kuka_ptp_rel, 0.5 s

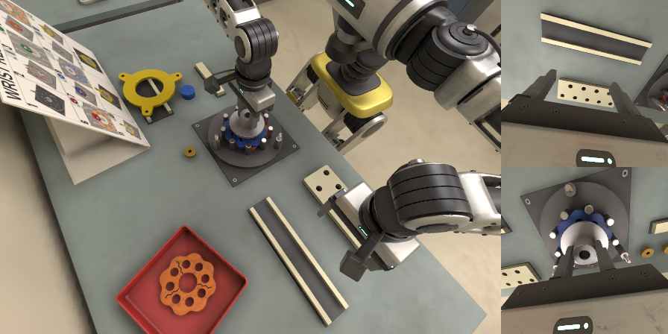R joints 97 5 -97 99 -84 82 -93, 346 60 86, 0 0 -100, 12 -99 0, 37. L joints 86 91 -77 120 -86 98 -145, 324 400 132, 0 0 -100, 12 -99 0, 99. Torso joints 365. Base. Camera 547 384 566, -27 -37 -89, -89 45 8

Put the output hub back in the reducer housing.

R: PTP_REL {A1 -1.01, A2 -0.16, A3 -1.01, A4 -0.10, A5 -1.16, A6 -0.93, A7 0.11}
R: GRIP(0.4)
